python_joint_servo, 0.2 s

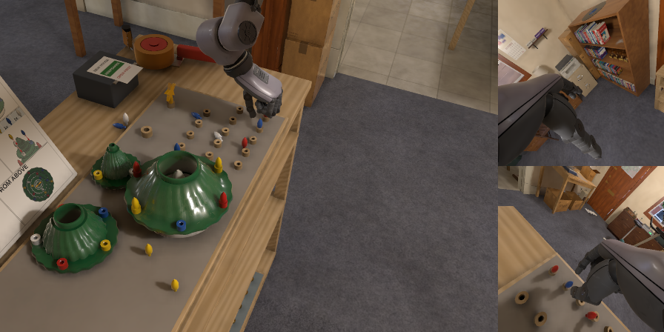R joints -52 40 109 68 -70 -124, 5 -371 928, 0 0 -100, -51 86 0, 13, tips 15 27 124, 22 66 126, 5 43 74, -11 40 66, -27 38 60. L joints -5 128 127 86 -36 55, 488 386 1466, 0 0 -100, -100 0 0, 96, tips 15 12 123, 26 -105 124, 5 -106 125, -16 -106 122, -40 -102 103. Torso joints 802. Base. Camera 744 80 1614, -60 -38 -71, -59 80 7
right.servo_j([-0.906, 0.701, 1.899, 1.182, -1.221, -2.168])
right.gripper.move(0.013)
right.move_thumb(0.015, 0.027, 0.124)
right.move_index(0.022, 0.066, 0.126)
right.move_middle(0.005, 0.043, 0.074)
right.move_ring(-0.011, 0.040, 0.066)
right.move_little(-0.027, 0.038, 0.060)
left.servo_j([-0.088, 2.240, 2.223, 1.500, -0.622, 0.953])
left.gripper.move(0.096)
left.move_thumb(0.015, 0.012, 0.123)
left.move_index(0.026, -0.105, 0.124)
left.move_middle(0.005, -0.106, 0.125)
left.move_ring(-0.016, -0.106, 0.122)
left.move_little(-0.040, -0.102, 0.103)
torso.move(0.802)
base.move(0.000, 0.000, 0.000)

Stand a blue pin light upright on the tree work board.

right.servo_j([-0.868, 0.658, 1.850, 1.159, -1.247, -2.201])
right.gripper.move(0.012)
right.move_middle(0.005, 0.044, 0.075)
right.move_little(-0.027, 0.038, 0.059)
left.servo_j([-0.088, 2.241, 2.222, 1.501, -0.623, 0.952])
